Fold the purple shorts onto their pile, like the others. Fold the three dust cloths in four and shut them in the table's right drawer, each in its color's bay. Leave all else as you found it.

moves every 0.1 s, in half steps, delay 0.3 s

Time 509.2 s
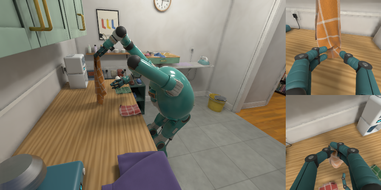C527 R419542482425566497505509599000t500495646i512500646m488505647e467530553 L439603496414530458456501590031t500525646i512476646m488476647e486547457

R500500500500514500500 L487496514499488504500e505494536
R498500500500512500500 L490496512500490502500e506498534
R500498500500512500500 L490494512500492502500e503500527
R502500500500512500500 L490496510500492502500e500506522
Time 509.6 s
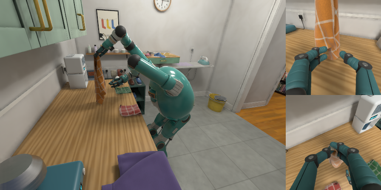C527 R419542482425566505515509598000t500495646i512500646m488505647e469529549 L436602499418528451449500586031t500525646i512476646m488476647e486547463

R500498500500510502500 L490498508500492502500
R498500500500508500500 L493498507498494502500
R500498500500506500500 L493496505498494502500
R502500500500506500500 L495498505
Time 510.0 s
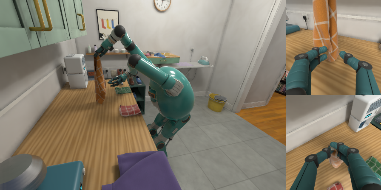C527 R419542482426566512524509597000t500495646i512500646m488505647e471529545 L434601501421527445443500582031t500525646i512476646m488476647e487547469

L497500504500498500500
R500500500500504500500 L498500502500498500500
L498500502
hold
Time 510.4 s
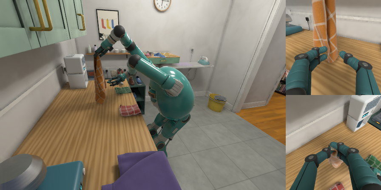C527 R419542482427566515528509595000t500495646i512500646m488505647e472530542 L433600502423526442440500580031t500525646i512476646m488476647e487548472

R500500500
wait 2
L501500496
L500500490
L499502484
L498504479
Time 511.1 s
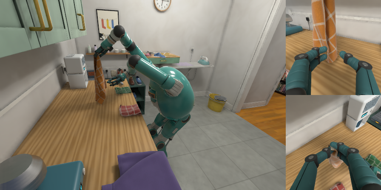C527 R419542482427566516530509595000t500495646i512500646m488505647e472530542 L432600503423526441439500579031t500525646i512476646m488476647e487549473

L494504477
L490504476
L488504477
L488502477
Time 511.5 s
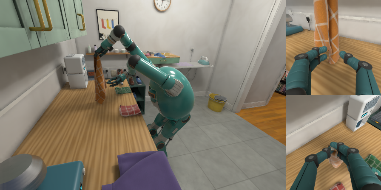C527 R419542482427566516529509595000t500495646i512500646m488505647e472530542 L432601499423526441439500579031t500525646i512476646m488476647e486548470

L487502481
L485502485
L486502487
L492502490
